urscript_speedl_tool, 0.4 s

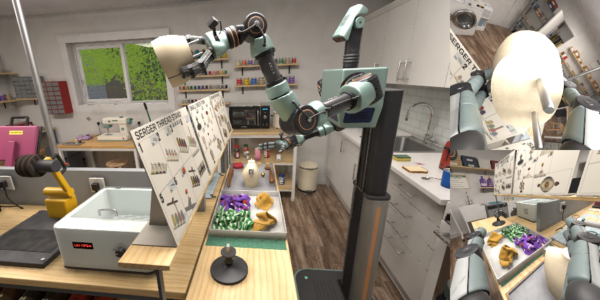R 254 431 1388, -73 0 -69, -69 0 73, 126, tips 0 -75 146, 12 74 147, -12 74 147. L -129 -52 757, -93 33 -16, -35 -67 65, 100, tips 0 61 146, 12 -56 147, -12 -56 147. Base. Camera 692, -1 29 96, 100 4 0

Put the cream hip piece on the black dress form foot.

speedl(in_tool([0.000, -0.001, 0.001, 0.00, 0.00, 0.00]), a=5) # right
rq_move(0) # right
set_thumb([0.000, 0.000, 0.000]) # right
set_index([0.000, 0.000, 0.000]) # right
set_middle([0.000, 0.000, 0.000]) # right
speedl(in_tool([0.043, -0.233, 0.005, 0.58, 0.00, -0.18]), a=5) # left
rq_move(82) # left
set_thumb([0.000, 0.000, 0.000]) # left
set_index([0.000, 0.000, 0.000]) # left
set_middle([0.000, 0.000, 0.000]) # left
set_base([0.000, 0.000, 0.000])
